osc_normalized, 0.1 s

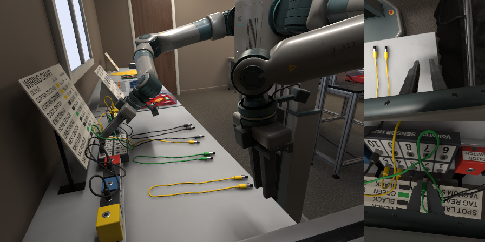R 729 40 114, 73 -10 -68, 12 99 -3, 13. L 361 498 127, -17 0 -99, 0 100 0, 24. Base. Camera 624 841 447, -22 -90 -36, -96 26 -6

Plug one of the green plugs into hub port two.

[0.002, 0.001, -0.004, 0.004, -0.005, 0.001, 0.99, 0.000, 0.000, 0.000, 0.000, 0.000, 0.000, 0.62, 0.000, 0.000, 0.000]
